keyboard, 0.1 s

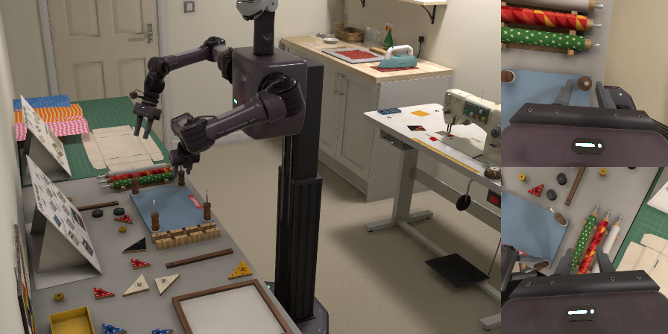R -430 786 2068, -25 91 -34, -79 0 61, 43. L -262 914 1989, -20 89 41, 91 0 42, 43. Base. Camera 997, 1 41 91, 100 -1 0

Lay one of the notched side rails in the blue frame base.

L> d2 r8 s15 q2 x9
